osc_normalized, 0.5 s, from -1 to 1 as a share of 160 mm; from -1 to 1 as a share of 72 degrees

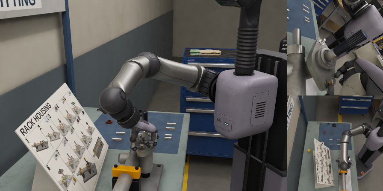R 439 32 137, 0 0 -100, -100 -5 0, 11, tips 14 23 90, 14 57 92, 6 37 62, -8 34 55. Base. Camera 783 759 572, -41 -86 -31, -90 43 -1

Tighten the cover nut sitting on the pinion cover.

[0.004, -0.005, -0.001, -0.002, 0.002, 0.003, 0.74, 0.000, 0.000, 0.000, 0.000, 0.000, 0.000, 0.000, 0.000, 0.000, 0.000, 0.000, 0.000, 0.000, 0.000, 0.000]
